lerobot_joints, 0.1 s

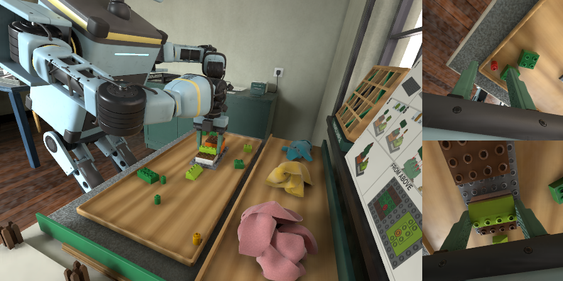R joints 99 12 -81 91 71 -95 -17, 480 -1 55, 0 0 -100, 100 7 0, 63. L joints 122 68 -105 133 83 -81 92, 373 286 93, 0 0 -100, 44 -90 0, 44. Torso joints 386. Base. Camera 721 -639 373, -32 86 -39, 93 37 7
{"right_j1.pos": 98.5, "right_j2.pos": 12.1, "right_j3.pos": -80.6, "right_j4.pos": 91.3, "right_j5.pos": 70.5, "right_j6.pos": -95.4, "right_j7.pos": -17.0, "right_grip.pos": 57, "left_j1.pos": 121.8, "left_j2.pos": 67.7, "left_j3.pos": -104.6, "left_j4.pos": 133.0, "left_j5.pos": 83.0, "left_j6.pos": -80.8, "left_j7.pos": 91.9, "left_grip.pos": 40, "t1.pos": 385.8, "forward.pos": 0.0, "left.pos": 0.0, "turn_left.pos": 0.0}

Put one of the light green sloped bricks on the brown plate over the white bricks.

{"right_j1.pos": 98.3, "right_j2.pos": 12.0, "right_j3.pos": -80.7, "right_j4.pos": 91.2, "right_j5.pos": 70.4, "right_j6.pos": -95.2, "right_j7.pos": -17.1, "right_grip.pos": 70, "left_j1.pos": 121.8, "left_j2.pos": 67.7, "left_j3.pos": -104.6, "left_j4.pos": 132.9, "left_j5.pos": 83.0, "left_j6.pos": -80.8, "left_j7.pos": 91.9, "left_grip.pos": 40, "t1.pos": 385.9, "forward.pos": 0.0, "left.pos": -0.1, "turn_left.pos": 0.0}
